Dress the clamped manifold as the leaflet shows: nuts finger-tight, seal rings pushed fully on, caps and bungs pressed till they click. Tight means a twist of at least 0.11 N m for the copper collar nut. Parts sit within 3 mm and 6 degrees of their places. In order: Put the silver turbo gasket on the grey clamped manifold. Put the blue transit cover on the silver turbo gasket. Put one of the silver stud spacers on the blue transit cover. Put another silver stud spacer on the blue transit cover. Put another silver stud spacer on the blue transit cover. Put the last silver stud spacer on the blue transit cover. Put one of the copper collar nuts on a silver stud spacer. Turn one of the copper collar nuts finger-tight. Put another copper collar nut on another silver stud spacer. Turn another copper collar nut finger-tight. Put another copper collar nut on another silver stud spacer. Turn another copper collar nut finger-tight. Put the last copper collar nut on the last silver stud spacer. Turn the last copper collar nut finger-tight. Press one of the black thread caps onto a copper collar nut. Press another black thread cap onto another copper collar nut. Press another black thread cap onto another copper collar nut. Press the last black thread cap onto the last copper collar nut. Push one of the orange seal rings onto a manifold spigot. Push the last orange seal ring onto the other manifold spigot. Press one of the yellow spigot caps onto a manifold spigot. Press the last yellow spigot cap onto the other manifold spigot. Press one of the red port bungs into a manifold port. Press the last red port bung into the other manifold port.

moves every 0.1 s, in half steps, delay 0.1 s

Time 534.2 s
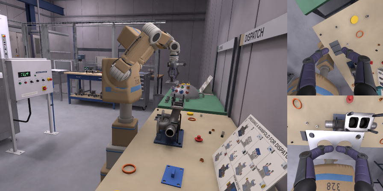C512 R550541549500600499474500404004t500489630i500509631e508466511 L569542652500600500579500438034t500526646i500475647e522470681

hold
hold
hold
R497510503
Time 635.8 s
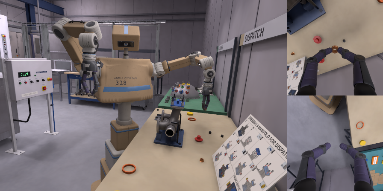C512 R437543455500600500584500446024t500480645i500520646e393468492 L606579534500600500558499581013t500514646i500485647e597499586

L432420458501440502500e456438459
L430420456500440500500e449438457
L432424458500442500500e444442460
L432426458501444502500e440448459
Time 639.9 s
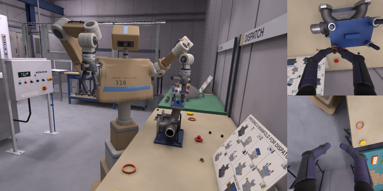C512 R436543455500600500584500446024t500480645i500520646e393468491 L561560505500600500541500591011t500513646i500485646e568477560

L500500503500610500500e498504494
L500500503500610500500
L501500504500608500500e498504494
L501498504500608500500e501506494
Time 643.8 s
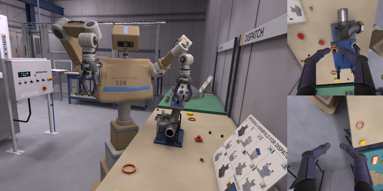C512 R436543455500600500584500446024t500480645i500520646e393468492 L561561505500600500403500525026t500521647i500479647e566475560

L501498502500382500500
L500498503500382500500
L500498503499386498500
L498498504500386500500e502508493
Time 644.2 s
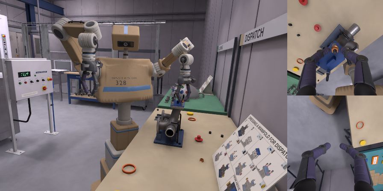C512 R436543455500600500584500446024t500480645i500520646e393468492 L561560504500600500419500441026t500521647i500479647e569479559

L501498504500386500500e495500497
L501498504500384500500e493500495
L500498503500384500500e493500495
L500496503500384500500e495500494
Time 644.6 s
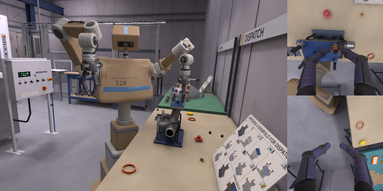C512 R436543455500600500584500446024t500480645i500520646e393468492 L561561504500600500492500400026t500521647i500479647e570480559

L498498504500382500500e498502494
L498498504500382500500e496502495
L500498503500386500500
L500498503500384500500e498502494
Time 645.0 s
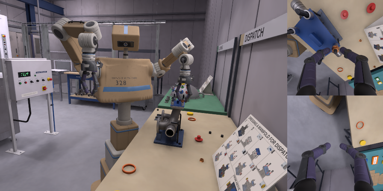C512 R436543455500600500584500446024t500480645i500520646e393468492 L561560504500600500571500430026t500521647i500479647e569480559

L501498504500384500500e496498495
L500498503500382500500e496500495
L498498504500382500500e496504495
L500498503500384500500e498506494
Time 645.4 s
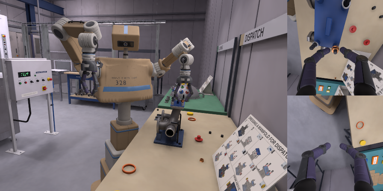C512 R436543455500600500584500446024t500480645i500520646e393468492 L561561504500600500600500510026t500521647i500479647e570480558

L500498503500384500500e499502496
L500498503500382500500e499502496
L500498503500384500500e499502496
L500498503500384500500e500504497
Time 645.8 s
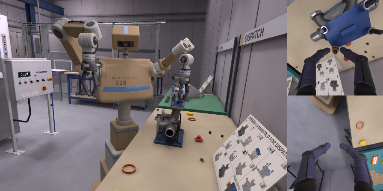C512 R436543455500600500584500446024t500480645i500520646e393468492 L561561504500600500556500583026t500521647i500479647e570480558

L501498504500392500500t500494500i500505500e499502498
L501498504500434500500
L500496503500474500500t500494500i500505500
Lt500494500i500505500
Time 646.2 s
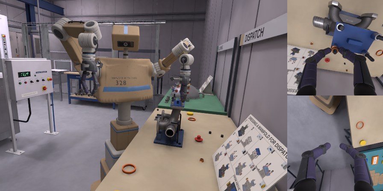C512 R436543455500600500584500446024t500480645i500520646e393468492 L561560504500600500497500600017t500516647i500483647e570480558

Lt500498499i500505500
Lt500497499i500501500
Lt500493497i500508497
Lt500487495i500515493
Lt500484493i500520491
Li500519491
L500498503
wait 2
L500498503498548501500
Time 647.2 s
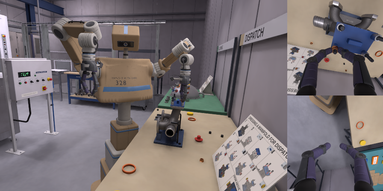C512 R436543455500600500584500446024t500480645i500520646e393468492 L561560504500600500497500600012t500514646i500486646e570480558

L500498503498596501500
L498498504500616500500
L498498504500616500500
L498498501500618500500
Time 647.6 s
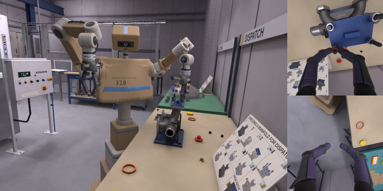C512 R436543455500600500584500446024t500480645i500520646e393468492 L561561504499600500550500586011t500514646i500486646e569479559

L497498503500616500500e493498495
L498498504499616498500e501506494
L498498504500618500500
L498498504500618500500e496502495
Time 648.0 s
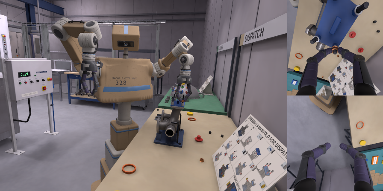C512 R436543455500600500584500446024t500480645i500520646e393468492 L561561504500600501599500517011t500514646i500486646e567477559

L498498504500614500500e502506493
L498498504500614500500
L498498504500616500500e499504496
L498498504500614500500
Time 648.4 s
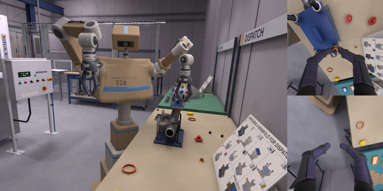C512 R436543455500600500584500446024t500480645i500520646e393468492 L561561504500600501576500435011t500514646i500486646e567477559

L498498504500616500500e499504496
L498498504500614500500e502506496
L499498506500616500500
L499498506500614500500e500502497
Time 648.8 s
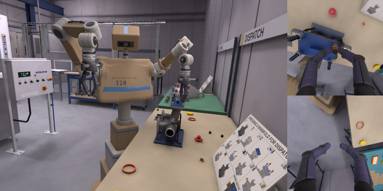C512 R436543455500600500584500446024t500480645i500520646e393468492 L561561504501600500499500400011t500514646i500486646e567477559

L499498506500616500500e503508495
L499498506500616500500
L499498506500614500500e499504496
L501498504500614500500e504508492
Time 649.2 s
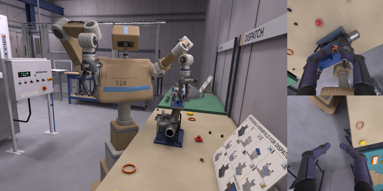C512 R436543455500600500584500446024t500480645i500520646e393468492 L561561504501600500423500436011t500514646i500486646e567477560

L501498504500616500500e501504494
L501498504500616500500
L501498504500608500500t500489495i500514494
L501498504500566500500t500496499i500505499
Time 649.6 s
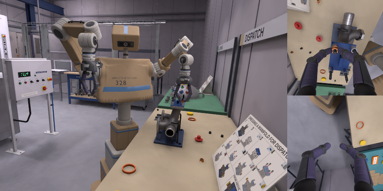C512 R436543455500600500584500446024t500480645i500520646e393468492 L561561504500600499402500518011t500514646i500486646e567477560

L501498504500522500500t500501500i500499500
Lt500504500i500497500
Lt500505500i500496500
Lt500507500i500494500
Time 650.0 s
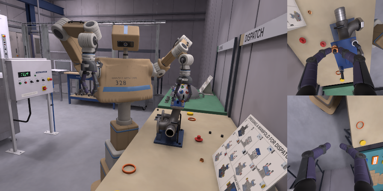C512 R436543455500600500584500446024t500480645i500520646e393468492 L561561504500600499411500546016t500516647i500484647e566475561

Lt500504500i500497500
hold
hold
hold
L500498503500452500500
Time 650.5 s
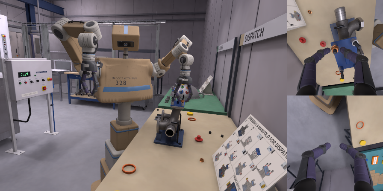C512 R436543455500600500584500446024t500480645i500520646e393468492 L561561505500600499411500546025t500521646i500480647e566475561

L500498503500404500500
L500498503500386500500
L500498503500386500500
L498498504500382500500
